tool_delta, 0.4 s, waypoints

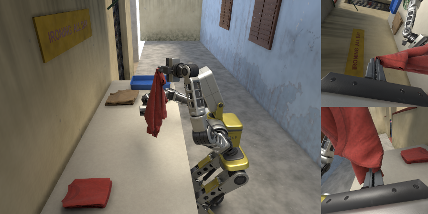R -69 675 1146, 12 27 -95, -99 0 -12, 3. L -2 326 1073, -62 18 77, 1 98 -22, 3. Base. Camera 923, 0 45 89, 100 1 0

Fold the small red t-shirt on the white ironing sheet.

R511495442496480500503 L500519485490504517503 B500500500
